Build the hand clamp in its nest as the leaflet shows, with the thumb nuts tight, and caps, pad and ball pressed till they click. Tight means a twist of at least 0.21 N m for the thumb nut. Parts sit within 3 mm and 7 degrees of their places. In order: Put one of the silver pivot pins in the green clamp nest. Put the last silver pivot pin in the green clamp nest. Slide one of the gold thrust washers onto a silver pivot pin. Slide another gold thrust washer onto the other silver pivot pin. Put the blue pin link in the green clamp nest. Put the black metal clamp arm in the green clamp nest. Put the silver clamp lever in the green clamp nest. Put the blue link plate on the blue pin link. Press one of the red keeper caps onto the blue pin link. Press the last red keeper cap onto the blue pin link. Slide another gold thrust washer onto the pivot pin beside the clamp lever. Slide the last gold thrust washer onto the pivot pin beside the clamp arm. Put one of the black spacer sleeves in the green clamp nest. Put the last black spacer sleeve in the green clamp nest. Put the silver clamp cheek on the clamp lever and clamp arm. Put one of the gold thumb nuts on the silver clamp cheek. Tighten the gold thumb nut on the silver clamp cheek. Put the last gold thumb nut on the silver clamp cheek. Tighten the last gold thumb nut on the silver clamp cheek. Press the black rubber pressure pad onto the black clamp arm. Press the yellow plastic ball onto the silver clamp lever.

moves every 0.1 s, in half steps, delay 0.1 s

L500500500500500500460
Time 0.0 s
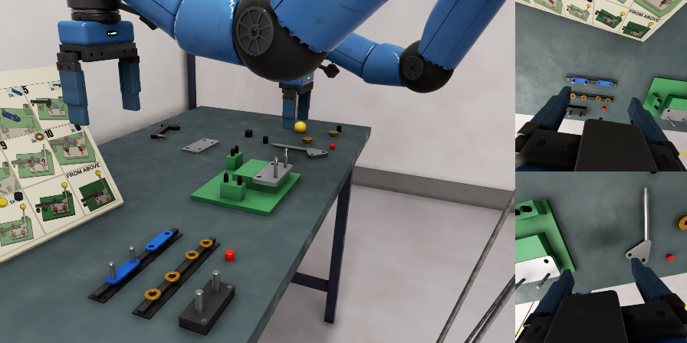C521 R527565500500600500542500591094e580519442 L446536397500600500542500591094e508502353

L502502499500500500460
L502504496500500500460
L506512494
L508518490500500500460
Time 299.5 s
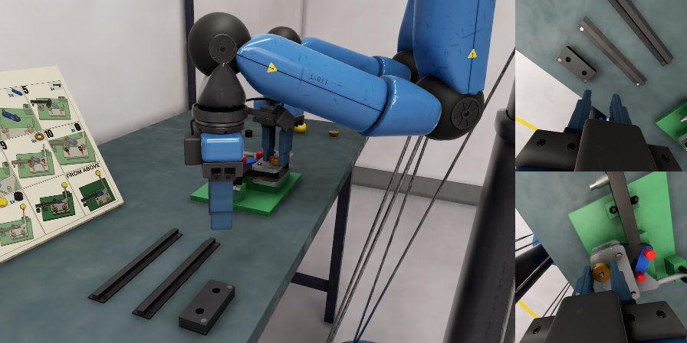C521 R513572451500600500418500557029e587527479 L490566374500600500483500599032e567526388

R500500500500500500497
R500500500500500500497
R500500500500500500497
R500500500500500500497
R500500500500500500497
R501500502500502500497
R501500502500502500497
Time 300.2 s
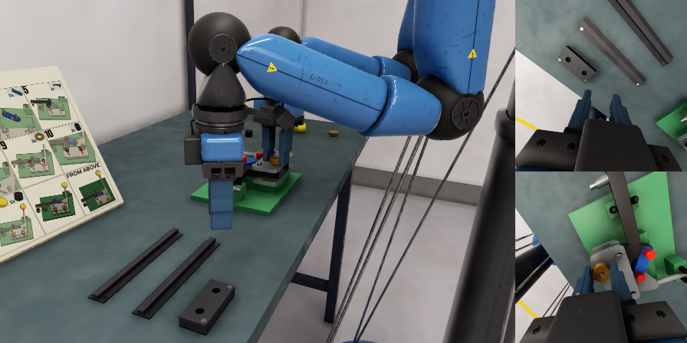C521 R513572451500600500418500557029e587527479 L490566374500600500483500599032e567526388

R500500500500500500497
R500500500500500500497
hold
R500500500500500500497
R500500500500500500497
R500500500500500500497
R501500502500518500497
R501500502500548500497
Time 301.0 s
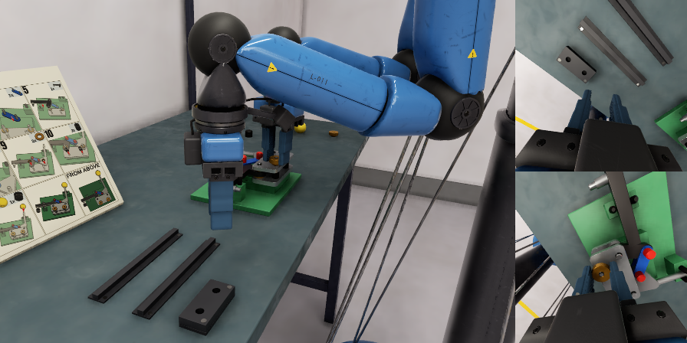C521 R513572451500600500418500558029e587527479 L490566374500600500483500599032e567526388

R501500502500570500497
R500500500500578500497
R500500500500578500497
R500500500500578500497
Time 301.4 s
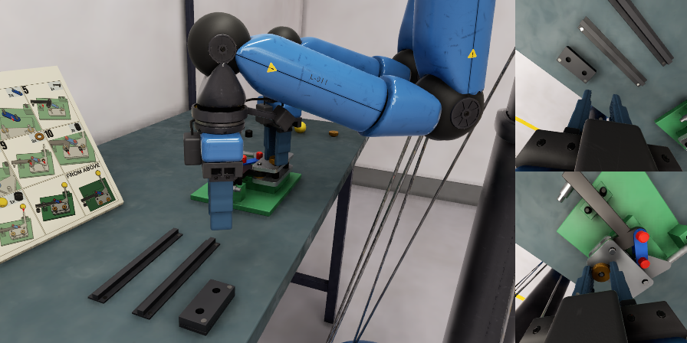C521 R513572451500600500453500588029e587527479 L490566374500600500483500599032e567526388

R500500500500578500497
R500500500500578500497
R500500500500578500497
R500500500500578500497
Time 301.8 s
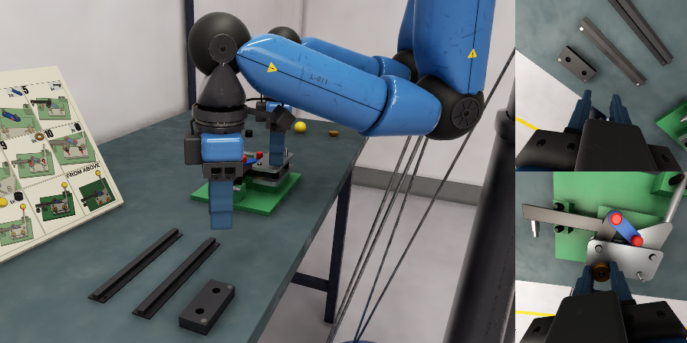C521 R513572451500600500511500599029e587527479 L490566374500600500483500599032e567526388

R501500502500578500497
R500500500500578500497
R500500500500578500500
R500500500500578500500
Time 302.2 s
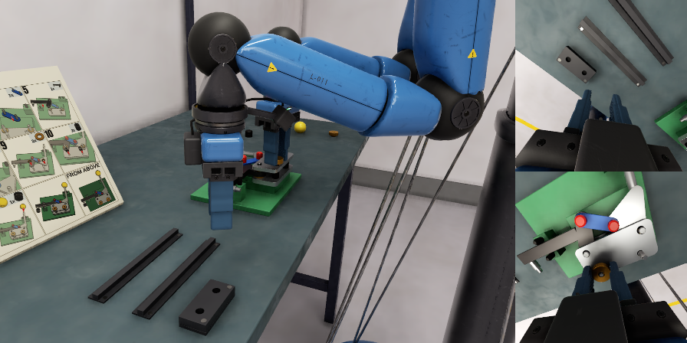C521 R513572451500600500559500581029e587527479 L490566374500600500483500599032e567526388

R500500500500578500497
R500500500500578500497
R500500500500578500497
R500500500500578500497
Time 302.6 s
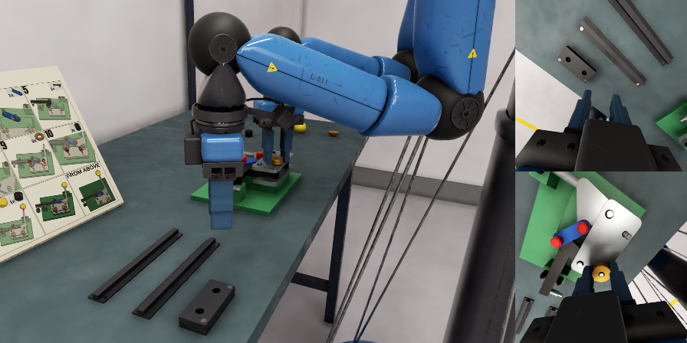C521 R513572451500600500596500526029e586527479 L490566374500600500483500599032e567526388

R500500500500578500497
R500500500500578500497
R500500500500578500497
R500500500500560500497
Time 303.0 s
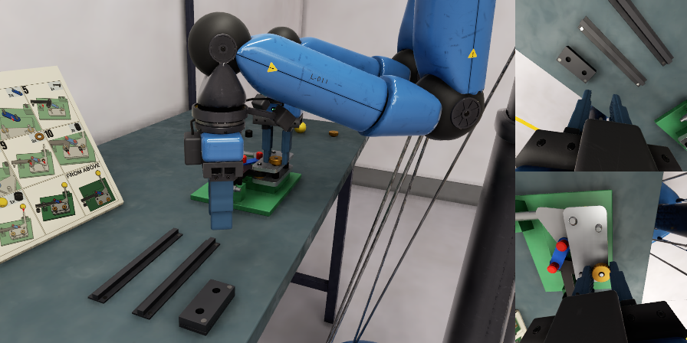C521 R513572451500600500595500467029e586527479 L490566374500600500483500599032e567526388

R500498500500528500497
hold
hold
R500500500500500500516
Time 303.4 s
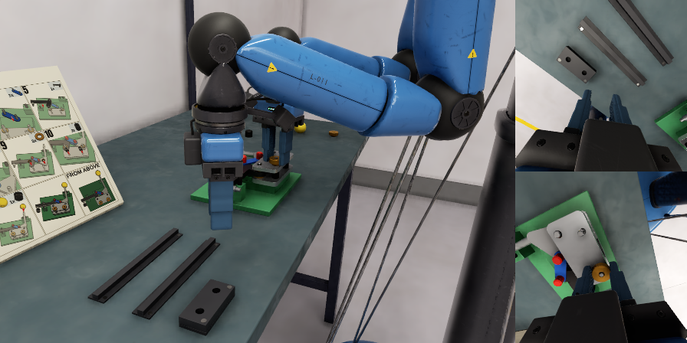C521 R513573451500600500582500443029e587527479 L490566374500600500483500599032e567526388

hold
hold
hold
hold
hold
